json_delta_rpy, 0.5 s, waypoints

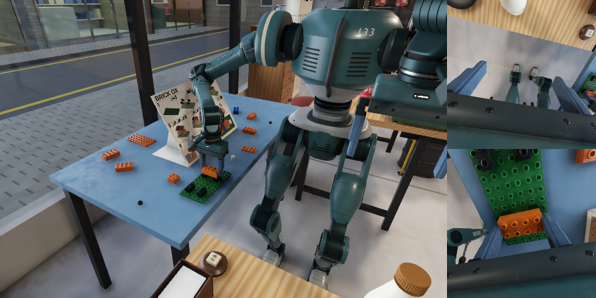R 302 -310 44, 0 0 -100, -1 -100 0, 63. L 512 169 360, 0 0 -100, 0 -100 0, 110. Base. Camera 946 109 575, -75 -43 -50, -50 87 0

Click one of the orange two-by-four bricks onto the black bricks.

{"right": {"position": {"x": 0.1, "y": -0.1, "z": -2.6}, "rotation": {"roll": 0.0, "pitch": -0.1, "yaw": 0.0}, "grip": 0.72}, "left": {"position": {"x": -0.2, "y": -0.1, "z": -0.2}}, "base": {"forward": -0.1, "left": 0.0, "turn_left": 0.0}}
